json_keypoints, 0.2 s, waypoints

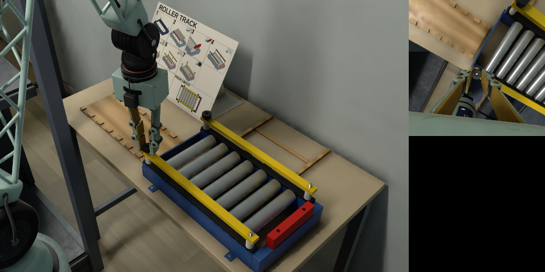R 493 115 139, 1 0 -100, 39 -92 0, 29. Camera -42 -694 990, 52 55 -65, 73 -68 0
{"arm": {"points": [491.8, 114.8, 258.9, 483.1, 137.8, 139.0, 501.9, 92.8, 138.9]}}

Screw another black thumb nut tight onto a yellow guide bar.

{"arm": {"points": [491.1, 115.0, 259.0, 490.5, 137.3, 139.1, 491.8, 93.2, 139.0]}}
